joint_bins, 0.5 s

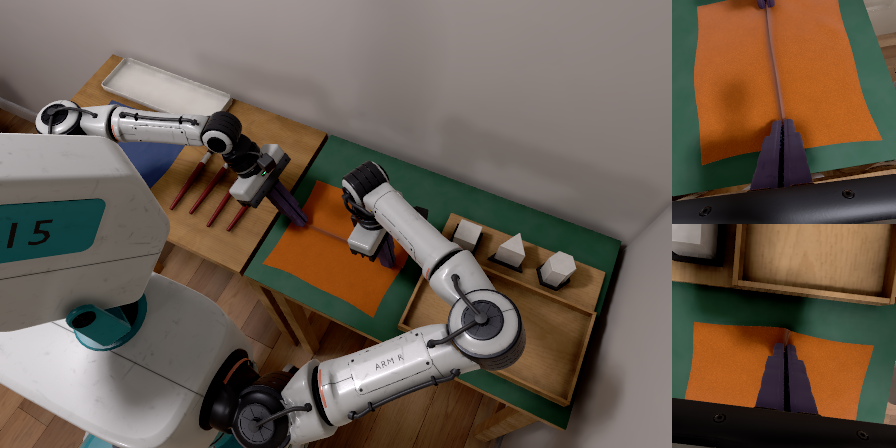R joints 118 50 -118 114 -80 87 -27, 411 -274 21, -2 -17 -99, -100 9 1, 2. L joints 92 24 -91 98 103 -61 -24, 428 -65 23, -5 -50 -86, -100 9 0, 2. Torso joints 199. Base. Camera 29 -412 959, 39 25 -88, 41 -91 -8

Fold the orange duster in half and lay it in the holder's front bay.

154 125 148 113 157 163 117 8 154 125 148 118 154 100 131 8 128 128 128 128
